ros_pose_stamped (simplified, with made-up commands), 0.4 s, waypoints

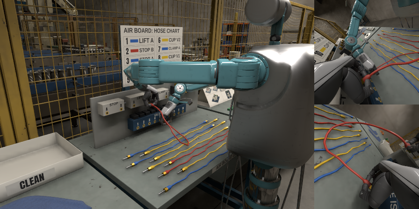R 546 64 39, 16 1 -99, -2 100 0, 1, tips 19 36 106, 19 58 107, 6 45 63. L 547 175 175, 2 0 -100, 0 100 0, 1, tips 18 -36 106, 18 -59 107, 6 -45 63. Base. Camera -265 934 541, 68 -67 -30, -70 -71 0
right_pose: {position: {x: 0.5463, y: 0.0641, z: 0.0391}, orientation: {x: -0.009, y: 0.997, z: 0.002, w: 0.080}}
right_gripper: {position: 0.0009}
right_thumb: {thumb_x: 0.0185, thumb_y: 0.0356, thumb_z: 0.1056}
right_index: {index_x: 0.0186, index_y: 0.0585, index_z: 0.1070}
right_middle: {middle_x: 0.0063, middle_y: 0.0445, middle_z: 0.0634}
left_pose: {position: {x: 0.5471, y: 0.1746, z: 0.1747}, orientation: {x: -0.001, y: 1.000, z: 0.001, w: 0.010}}
left_gripper: {position: 0.0009}
left_thumb: {thumb_x: 0.0178, thumb_y: -0.0357, thumb_z: 0.1056}
left_index: {index_x: 0.0183, index_y: -0.0585, index_z: 0.1071}
left_middle: {middle_x: 0.0064, middle_y: -0.0446, middle_z: 0.0630}
base: {forward: 0.0000, left: 0.0000, turn_left: 0.000}

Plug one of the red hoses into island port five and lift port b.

right_pose: {position: {x: 0.5494, y: 0.0643, z: 0.0435}, orientation: {x: -0.007, y: 0.997, z: 0.002, w: 0.080}}
right_gripper: {position: 0.0000}
right_thumb: {thumb_x: 0.0195, thumb_y: 0.0496, thumb_z: 0.0975}
right_index: {index_x: 0.0216, index_y: 0.0435, index_z: 0.0980}
right_middle: {middle_x: 0.0063, middle_y: 0.0446, middle_z: 0.0633}
left_pose: {position: {x: 0.5491, y: 0.1745, z: 0.1767}, orientation: {x: 0.003, y: 1.000, z: 0.002, w: 0.011}}
left_gripper: {position: 0.0000}
left_thumb: {thumb_x: 0.0188, thumb_y: -0.0497, thumb_z: 0.0976}
left_index: {index_x: 0.0213, index_y: -0.0435, index_z: 0.0981}
left_middle: {middle_x: 0.0065, middle_y: -0.0446, middle_z: 0.0630}
base: {forward: -0.0005, left: 0.0003, turn_left: 0.000}
